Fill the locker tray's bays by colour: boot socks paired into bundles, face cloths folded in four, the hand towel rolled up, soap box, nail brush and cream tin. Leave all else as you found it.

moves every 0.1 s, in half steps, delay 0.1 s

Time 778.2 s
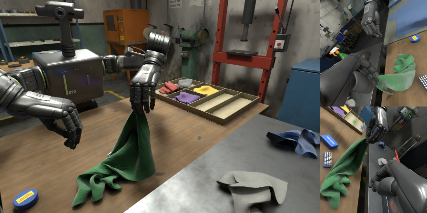C525 R452565344519598501588483544000t512559618i519545623m505541619r487551622l472553609e367555372 L489566385494598483533518593000t516457622i522442626m504444625r487451622l473448609e497548488

R497456507e522468519 L497456507e478484488
R497450507e523458521 L496450505e472472487
R498446504e524452522 L498446504e471466485
R501452504e522450519 L499450503e472464487
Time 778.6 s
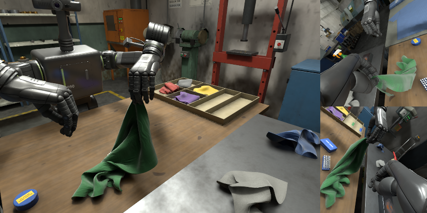C525 R452557345519598501588482544000t512559618i519545623m505541619r487551622l472553609e371549375 L488559385495598483533518593000t516457622i522442626m504444625r487451622l473448609e493545486

R501462502e516456518 L501460502e476466492
R501466502e512458518 L501468502e480468494
R501462504e513456516 L501464504e480466494
R501462504e511456517 L501462504e481466496
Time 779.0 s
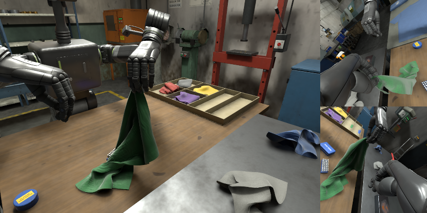C525 R452548345519598501588483544000t512559618i519545622m505541619r487551622l472553609e374539378 L488549385494598483533518593000t516457622i522442626m504444625r487451622l473448609e489538484

R501466504e511460514 L498466504e480468494
R499470503e511462514 L499470503e482470495
R499468503e511460514 L499468503e482468495
R501468504e510460515 L501468504e482468495
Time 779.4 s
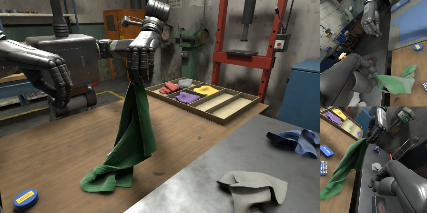C525 R452541345519598501588483544000t512559618i519545622m505540619r487551622l472553609e376531381 L488542385495598483533518593000t516457622i522442626m504444625r487451622l473448609e485531484

R501466504e511456517 L499466503e481466493
R498466504e511456514 L501466504e482466495
R499464503e511452517 L499464503e481462493
R501468504e511456514 L499468503e482464495
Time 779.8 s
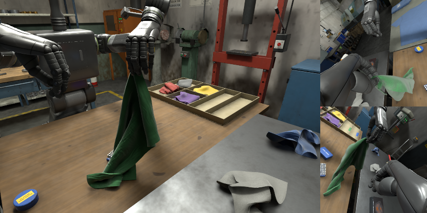C525 R452534345519598501588483544000t512559618i519545622m505540619r487551622l472553609e377522384 L489535385495598483533518593000t516457622i522442626m504444625r487451622l473448609e482524483

R501466504e509454513 L499468503e482464495
R501462504e513446516 L501462504e482460495
R501456504e514436517 L501456504e481454493
R499454506e514432517 L501456504e481452493
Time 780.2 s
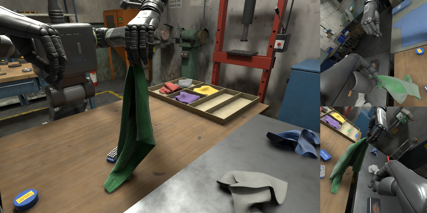C525 R452528345519598501588483544000t512559618i519545622m505540619r487551622l472553609e379512387 L489529385495598483533518593000t516457622i522442626m504444625r487451622l473448609e479516482

R499458506e514436515 L499458503e483454492
R499466506e513448513 L499466503e483462492
R501470504e510452512 L499470503e488468493
R499472506e506460506 L501472504e492472495
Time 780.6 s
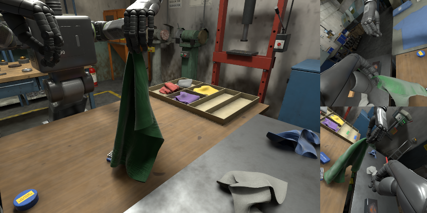C525 R452519344519598501588483544000t512559618i519545622m505540619r487551622l472553609e381500390 L489520385495598483533518593000t516457622i522442626m504444625r487451622l473448609e476507481

R499478506e504472502 L499476506e492478495
R497492507 L499490506
R499494506500500500500e505492504 Le491496494
R497498507
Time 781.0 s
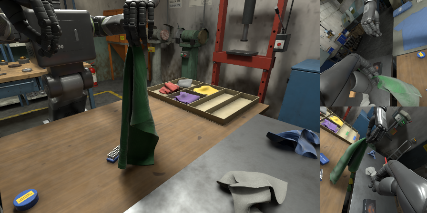C525 R452515344519598501588483544000t512559618i519545622m505540619r487551622l472553609e382495390 L489516385495598483533518593000t516457622i522442626m504444625r487451622l473448609e475504480

hold
hold
hold
hold
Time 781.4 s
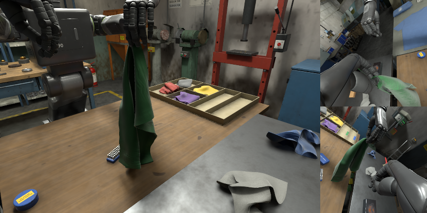C525 R452515344519598501588483544000t512559618i519545622m505540619r487551622l472553609e382495390 L489517385495598483533518593000t516457622i522442626m504444625r487451622l473448609e475504480

hold
hold
hold
hold
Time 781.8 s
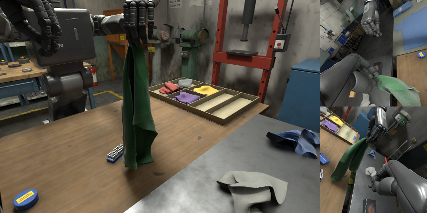C525 R452515344519598501588483544000t512559618i519545622m505540619r487551622l472553609e382495390 L489516385495598483533518593000t516457622i522442626m504444625r487451622l473448609e475504480

hold
hold
hold
hold
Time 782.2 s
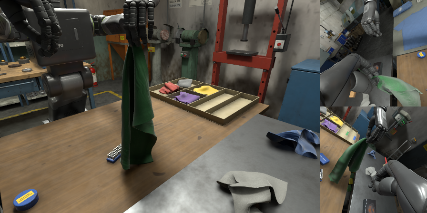C525 R452515344519598501588483544000t512559618i519545622m505540619r487551622l472553609e382495390 L489516385495598483533518593000t516457622i522442626m504444625r487451622l473448609e475504480

hold
hold
hold
hold
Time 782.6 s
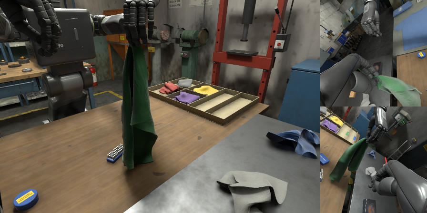C525 R452515344519598501588483544000t512559618i519545622m505540619r487551622l472553609e382495390 L489516385495598483533518593000t516457622i522442626m504444625r487451622l473448609e475504480

hold
hold
hold
hold
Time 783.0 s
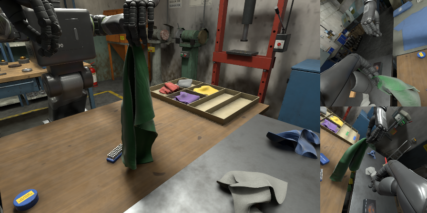C525 R452515344519598501588483544000t512559618i519545622m505540619r487551622l472553609e382495390 L489516385495598483533518593000t516457622i522442626m504444625r487451622l473448609e475504480

hold
hold
hold
hold
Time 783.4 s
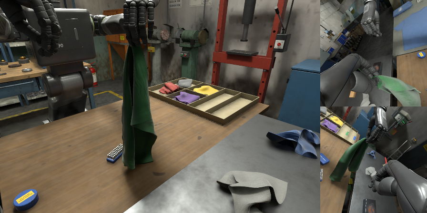C525 R452515344519598501588483544000t512559618i519545622m505540619r487551622l472553609e382495390 L489516385495598483533518593000t516457622i522442626m504444625r487451622l473448609e475504480

hold
hold
hold
hold
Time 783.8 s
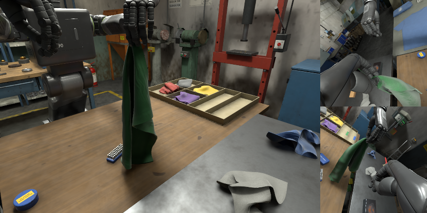C525 R452515344519598501588483544000t512559618i519545623m505540619r487551622l472553609e382495390 L489516385495598483533518593000t516457622i522442626m504444625r487451622l473448609e475504480

hold
hold
hold
hold
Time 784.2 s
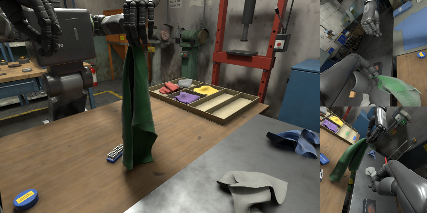C525 R452515344519598501588483544000t512559618i519545623m505540619r487551622l472553609e382495390 L489516385495598483533518593000t516457622i522442626m504444625r487451622l473448609e475504480

hold
hold
hold
hold
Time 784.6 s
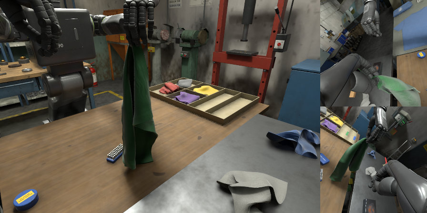C525 R452515344519598501588483544000t512559618i519545623m505540619r487551622l472553609e382495390 L489516385495598483533518593000t516457622i522442626m504444625r487451622l473448609e475504480

hold
hold
hold
hold
